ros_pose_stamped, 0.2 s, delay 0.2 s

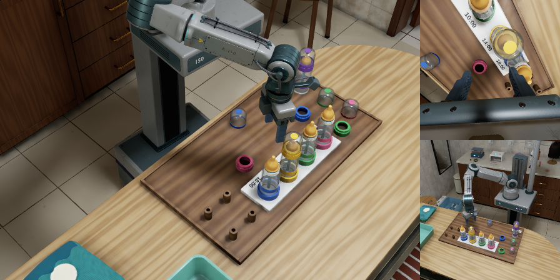R 570 -142 201, 0 0 -100, 92 -38 0, 64. Base. Camera 1181 -906 1260, -49 43 -76, 65 76 1
pose: {position: {x: 0.5696, y: -0.1423, z: 0.2012}, orientation: {x: -0.832, y: -0.555, z: -0.003, w: 0.001}}
gripper: {position: 0.0641}
base: {forward: 0.0000, left: 0.0000, turn_left: 0.000}

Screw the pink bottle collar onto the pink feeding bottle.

pose: {position: {x: 0.5274, y: -0.1673, z: 0.1193}, orientation: {x: -0.687, y: -0.727, z: 0.001, w: 0.000}}
base: {forward: 0.0001, left: 0.0000, turn_left: 0.000}
